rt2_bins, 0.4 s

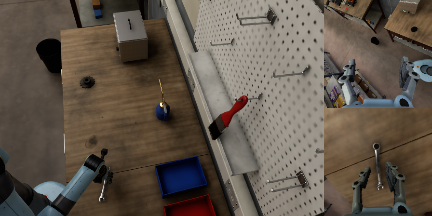R 288 -333 37, 8 1 -100, 43 -90 2, 41. L 256 496 815, 60 23 -77, -20 -89 -42, 104. Camera 53 -756 1344, 47 26 -84, 53 -84 4

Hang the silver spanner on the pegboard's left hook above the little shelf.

0 131 129 105 132 129 128 154 128 128 128 128 128 128 0
